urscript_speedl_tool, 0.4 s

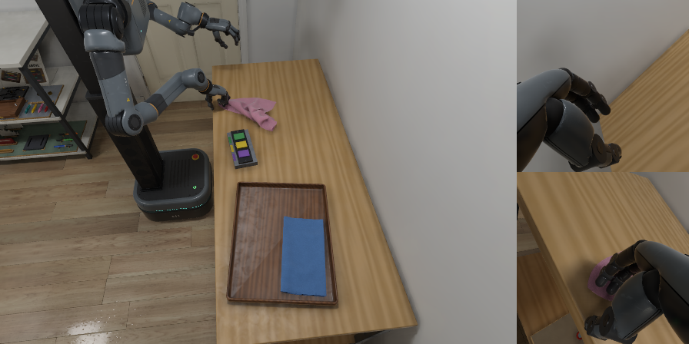R -198 935 1062, -5 100 -4, 79 6 61, 39, tips 17 19 123, 26 75 124, 6 75 124, -13 40 67. L -134 760 1282, 42 91 5, -91 41 7, 40, tips 17 -19 124, 26 -75 125, 6 -75 125, -13 -40 67. Base. Camera 953, -1 81 59, 100 1 0

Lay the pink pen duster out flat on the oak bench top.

speedl(in_tool([0.051, -0.055, 0.005, 0.00, 0.00, 0.00]), a=5) # right
rq_move(151) # right
set_thumb([0.000, 0.000, 0.000]) # right
set_index([0.000, 0.000, 0.000]) # right
set_middle([0.000, 0.000, 0.000]) # right
set_ring([0.000, 0.000, 0.000]) # right
speedl(in_tool([0.000, 0.000, 0.000, 0.00, 0.00, 0.00]), a=5) # left
rq_move(149) # left
set_thumb([0.000, 0.000, 0.000]) # left
set_index([0.000, 0.000, 0.000]) # left
set_middle([0.000, 0.000, 0.000]) # left
set_ring([0.000, 0.000, 0.000]) # left
set_base([0.000, 0.000, 0.000])
